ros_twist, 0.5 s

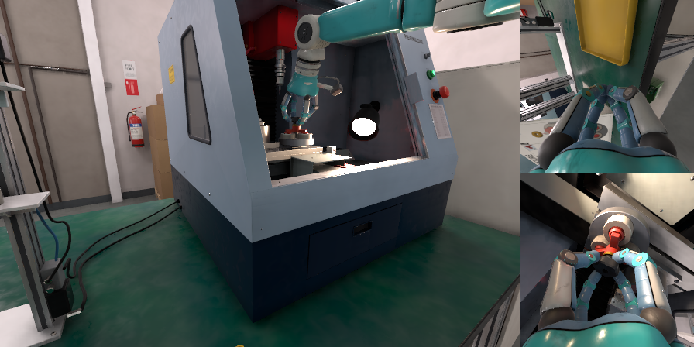R 649 -520 358, 41 -17 -90, 36 93 -2, 31, tips 0 -23 122, 19 0 123, 0 21 122, -22 0 122. L 264 168 54, 79 -4 -61, -47 -69 -56, 0, tips 0 5 122, 5 0 124, 0 -5 124, -4 0 124. Base. Head -34 14. Camera 155 -53 366, 80 -55 -25, -57 -82 0

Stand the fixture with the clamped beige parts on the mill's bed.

right_twist: {linear: {x: -0.001, y: 0.000, z: -0.018}, angular: {x: 0.00, y: 0.00, z: 0.00}}
right_gripper: {position: 0.016}
right_thumb: {thumb_x: 0.000, thumb_y: 0.000, thumb_z: 0.000}
right_index: {index_x: 0.000, index_y: 0.000, index_z: 0.000}
right_middle: {middle_x: 0.000, middle_y: 0.000, middle_z: 0.000}
right_ring: {ring_x: 0.000, ring_y: 0.000, ring_z: 0.000}
left_twist: {linear: {x: 0.000, y: 0.000, z: 0.000}, angular: {x: 0.00, y: 0.00, z: 0.00}}
left_gripper: {position: 0.000}
left_thumb: {thumb_x: 0.000, thumb_y: 0.000, thumb_z: 0.000}
left_index: {index_x: 0.000, index_y: 0.000, index_z: 0.000}
left_middle: {middle_x: 0.000, middle_y: 0.000, middle_z: 0.000}
left_ring: {ring_x: 0.000, ring_y: 0.000, ring_z: 0.000}
cmd_vel: {linear: {x: 0.000, y: 0.000}, angular: {z: 0.000}}
head: {pan: 0.00, tilt: 0.00}
